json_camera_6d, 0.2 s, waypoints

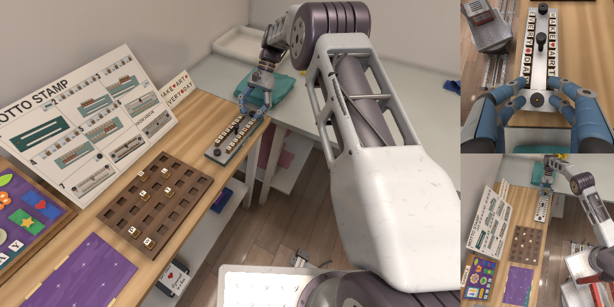R 78 -153 810, -28 90 34, -87 -39 29, 34, tips 18 -25 147, 18 25 146, -18 28 147, -18 -28 147. Base. Head 2 52. Camera 578, 0 -61 -79
{"arm": {"position": [0.078, -0.153, 0.810], "rotation": [-0.397, 0.218, -0.892, -0.873, -0.389, 0.294], "gripper": 0.034, "thumb": [0.018, -0.025, 0.147], "index": [0.018, 0.025, 0.146], "middle": [-0.018, 0.028, 0.147], "ring": [-0.018, -0.028, 0.147]}, "base": [0.000, 0.000, 0.000], "head": [0.040, 0.910]}

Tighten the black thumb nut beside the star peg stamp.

{"arm": {"position": [0.083, -0.149, 0.809], "rotation": [-0.081, 0.294, -0.952, -0.995, -0.075, 0.062], "gripper": 0.034, "thumb": [0.018, -0.025, 0.147], "index": [0.018, 0.025, 0.146], "middle": [-0.018, 0.026, 0.147], "ring": [-0.018, -0.027, 0.147]}, "base": [0.000, 0.000, 0.000], "head": [0.042, 0.910]}
